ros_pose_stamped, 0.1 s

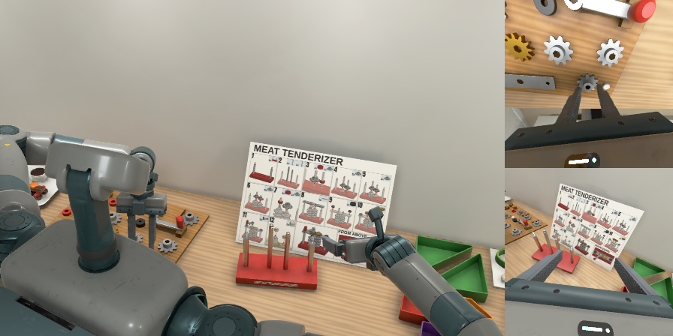R 608 -273 228, 65 53 -54, 63 -78 0, 128. L 457 269 51, -31 -15 -94, 45 -89 0, 40. Base. Camera -460 -565 1169, 73 39 -57, 49 -87 2
right_pose: {position: {x: 0.6081, y: -0.2727, z: 0.2281}, orientation: {x: -0.828, y: -0.294, z: -0.450, w: 0.158}}
right_gripper: {position: 0.1280}
left_pose: {position: {x: 0.4566, y: 0.2694, z: 0.0509}, orientation: {x: 0.958, y: 0.226, z: -0.170, w: 0.039}}
left_gripper: {position: 0.0396}
base: {forward: 0.0000, left: 0.0000, turn_left: 0.000}

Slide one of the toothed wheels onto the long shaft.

right_pose: {position: {x: 0.6082, y: -0.2726, z: 0.2280}, orientation: {x: -0.828, y: -0.294, z: -0.450, w: 0.158}}
left_pose: {position: {x: 0.4556, y: 0.2687, z: 0.0402}, orientation: {x: 0.958, y: 0.226, z: -0.170, w: 0.039}}
base: {forward: -0.0002, left: 0.0002, turn_left: 0.000}
